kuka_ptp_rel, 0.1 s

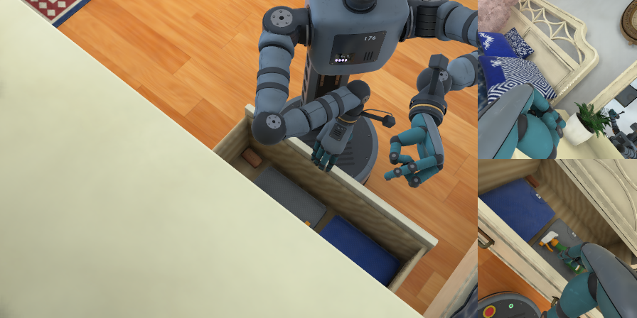R joints 87 15 -105 133 69 -104 155, 276 -41 267, -19 10 -98, 78 -59 -21, 96, tips 15 -12 123, 21 106 124, 4 107 126, -13 107 122, -28 104 102. L joints 126 29 -96 98 -141 46 -18, 553 -50 741, 49 -87 -8, -87 -48 -12, 0, tips 21 -44 80, 18 -47 124, 6 -43 74, -10 -40 66, -22 -38 60. Torso joints 536. Camera 881 -297 1555, -42 -1 -91, 6 100 -5

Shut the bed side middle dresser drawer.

R: PTP_REL {A1 -2.08, A2 -4.91, A3 0.21, A4 -3.97, A5 -0.05, A6 -0.49, A7 2.02}
L: PTP_REL {A1 -0.75, A2 0.30, A3 -0.04, A4 0.95, A5 -1.39, A6 0.36, A7 0.95}
SET_torso({t1 6.0})
